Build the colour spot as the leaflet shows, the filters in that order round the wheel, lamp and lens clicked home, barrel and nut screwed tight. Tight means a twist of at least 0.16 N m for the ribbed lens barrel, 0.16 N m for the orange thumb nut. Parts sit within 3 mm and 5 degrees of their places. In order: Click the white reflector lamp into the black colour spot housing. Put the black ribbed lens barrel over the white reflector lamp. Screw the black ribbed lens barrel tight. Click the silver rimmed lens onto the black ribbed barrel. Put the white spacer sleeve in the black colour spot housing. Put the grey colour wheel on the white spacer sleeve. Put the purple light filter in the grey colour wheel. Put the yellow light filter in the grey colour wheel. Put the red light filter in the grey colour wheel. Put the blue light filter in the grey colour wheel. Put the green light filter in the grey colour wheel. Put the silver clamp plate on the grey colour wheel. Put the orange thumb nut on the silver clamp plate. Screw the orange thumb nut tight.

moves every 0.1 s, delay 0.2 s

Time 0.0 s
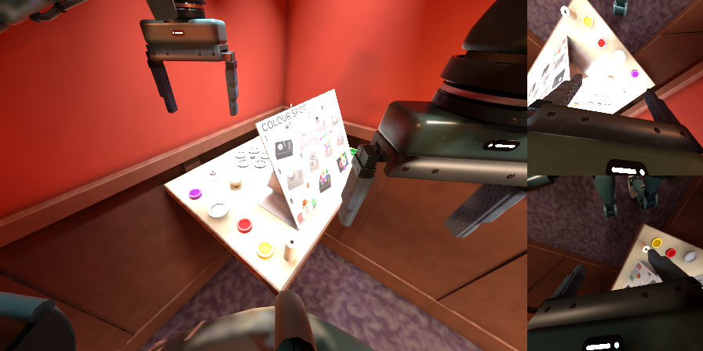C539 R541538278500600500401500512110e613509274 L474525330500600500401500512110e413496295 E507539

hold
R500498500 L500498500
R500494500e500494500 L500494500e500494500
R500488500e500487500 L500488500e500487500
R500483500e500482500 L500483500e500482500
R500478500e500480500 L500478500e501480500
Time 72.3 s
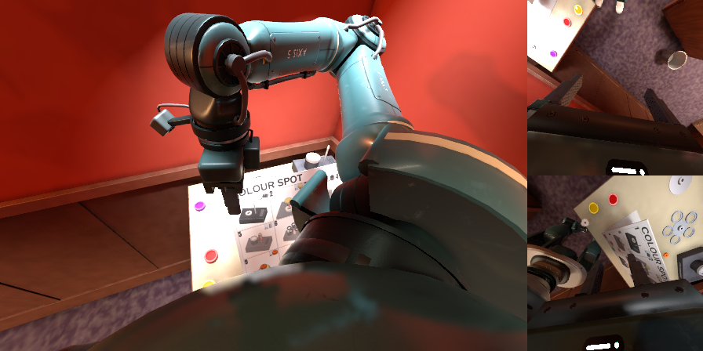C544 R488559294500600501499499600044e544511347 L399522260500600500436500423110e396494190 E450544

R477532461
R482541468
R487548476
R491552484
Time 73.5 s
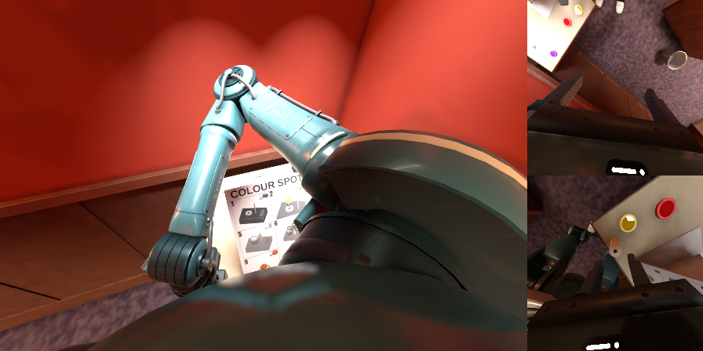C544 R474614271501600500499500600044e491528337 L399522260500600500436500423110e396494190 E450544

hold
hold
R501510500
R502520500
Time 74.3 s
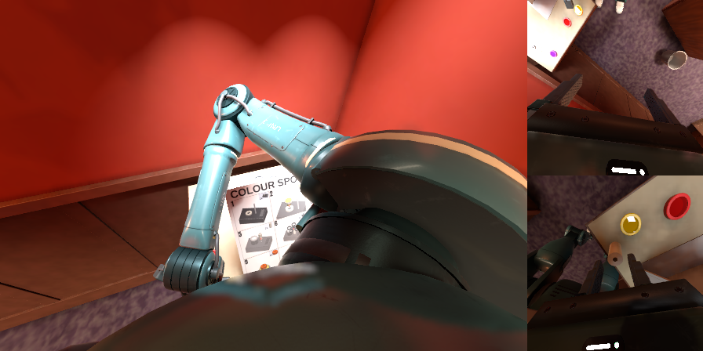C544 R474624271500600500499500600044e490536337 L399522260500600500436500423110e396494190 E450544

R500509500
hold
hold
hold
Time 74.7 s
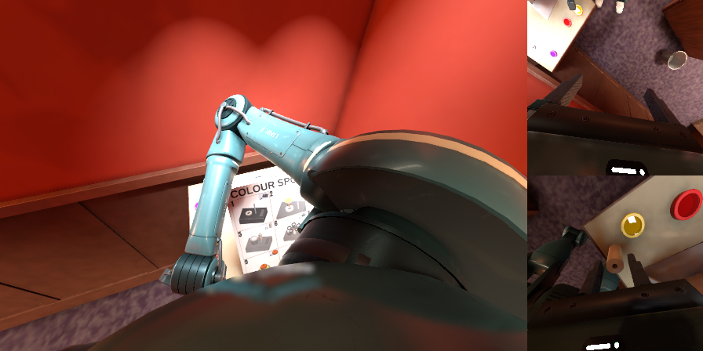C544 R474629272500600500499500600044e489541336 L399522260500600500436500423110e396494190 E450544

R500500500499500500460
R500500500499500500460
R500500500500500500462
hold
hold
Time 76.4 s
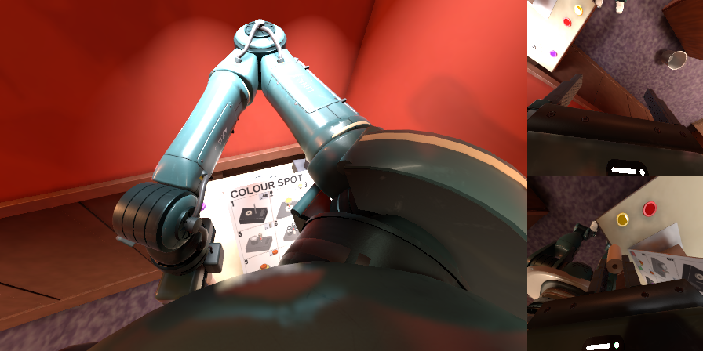C544 R476586273500600499499501600025e501512340 L399523260500600500436500423110e396494190 E450544

R521459529
R525466534500501499500
R528472538
R530479542501500498500
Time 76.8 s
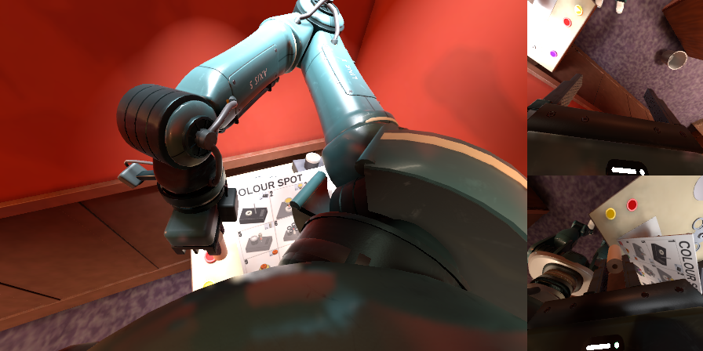C544 R483567284499600500499500600025e523505345 L399523260500600500436500423110e396494190 E450544

R532486544
R534491544
R536495543
R536496544501501499500
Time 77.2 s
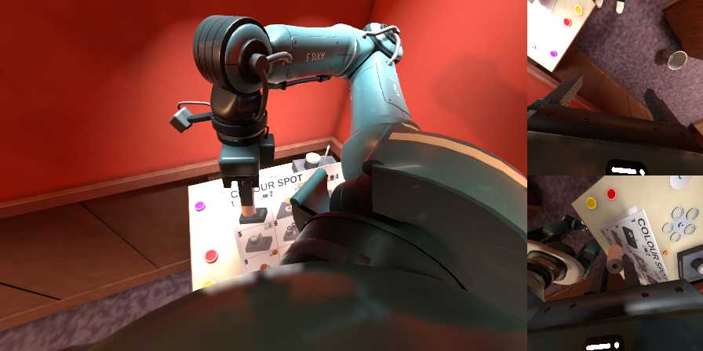C544 R497559302500600499498501600025e553514347 L399523260500600500436500423110e396494190 E450544

R535496545
R530496538
R522498527
R515499521
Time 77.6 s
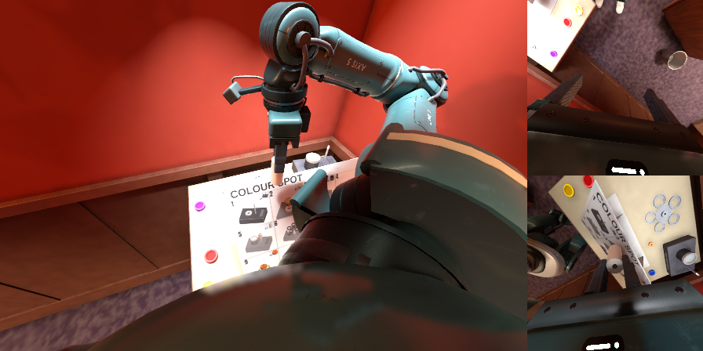C544 R512556320499600499499500600025e578529339 L399522260500600500436500423110e396494190 E450544

R513499519500500499500
R514498518e512503490 Le500501500
R518497523e517498485 Le500501499
R526496533e521495479 Le500500501
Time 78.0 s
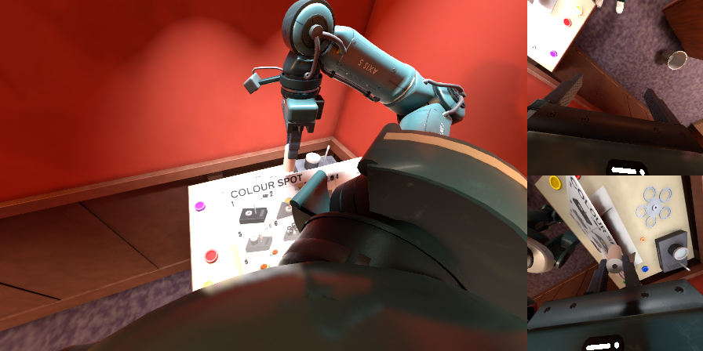C544 R519556329499600500498500600025e585534333 L399523260500600500436500423110e396494190 E450544

R532495540500500499500e521494477
R534495542e516493481
R534495543e512494485
R534495543e508493489
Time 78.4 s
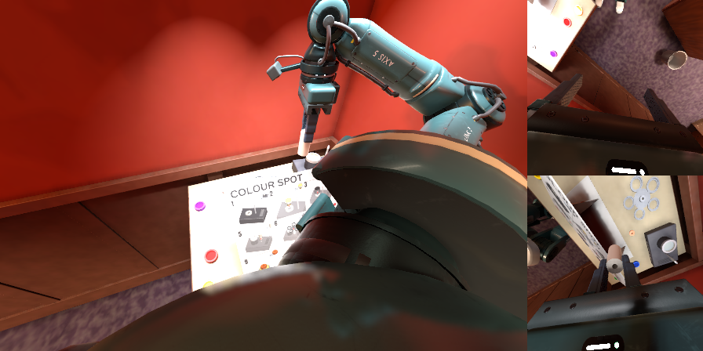C544 R530554344500600499498501600025e594532325 L399522260500600500436500423110e396494190 E450544

R534496543e504494494
R533496544e500494499
R533497544e497493503
R533500543500500499500e495489505
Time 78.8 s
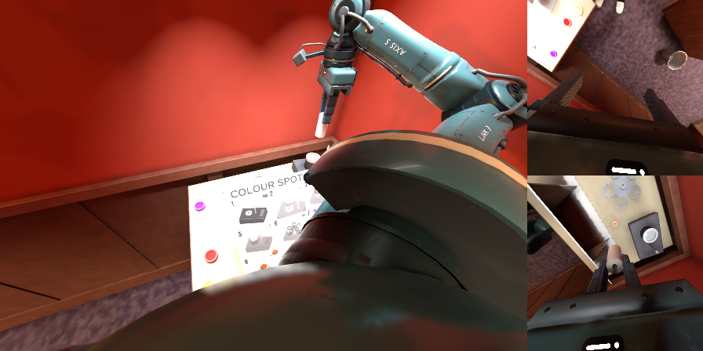C544 R545552363499600499498501600025e597529320 L399522260500600500436500423110e396494190 E450544

R533505543e494485505
R532511543e493487506
R530519540e492492508
R527530536
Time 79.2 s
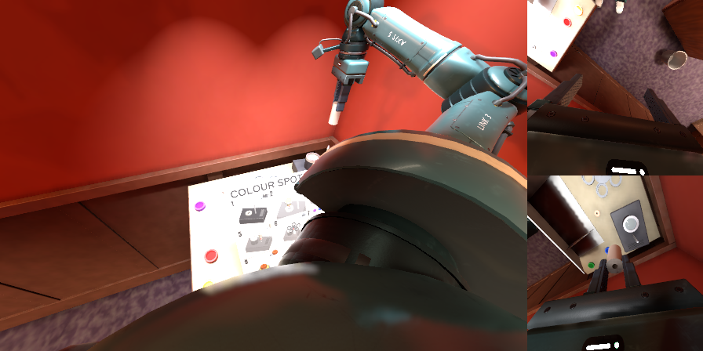C544 R558552380500600499499501600025e596525322 L399522260500600500436500423110e396494190 E450544

R523540529
R516547521
R510548513500500500500
R504543505
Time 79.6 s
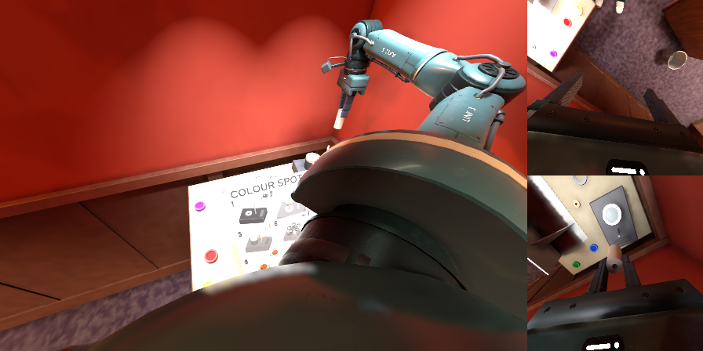C544 R571567397500600499499501600025e592524326 L399523260500600500436500423110e396494190 E450544

R501531501
R500515500
hold
hold
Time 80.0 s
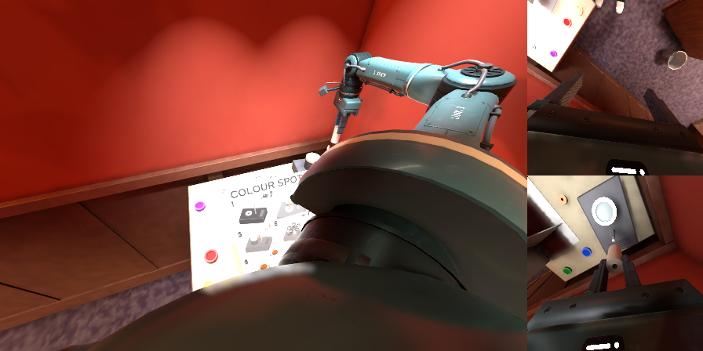C544 R573582399500600499499501600025e591525327 L399523260500600500436500423110e396494190 E450544

hold
R491504500
R484507500
R488505500
R496501500
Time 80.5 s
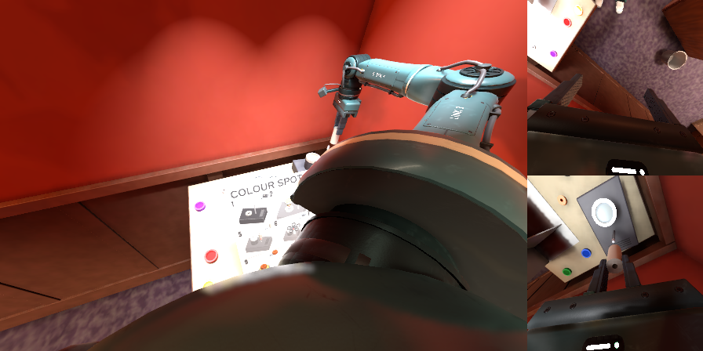C544 R571584399500600500499500600025e591525327 L399523260500600500436500423110e396494190 E450544

hold
hold
R500505501
R500511501
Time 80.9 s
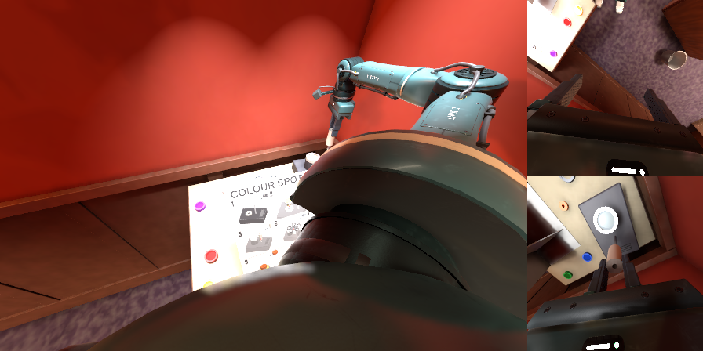C544 R568585399500600499499501600025e590526328 L399523260500600500436500423110e396494190 E450544

R500518500
R500525499
R501539500
R500541501
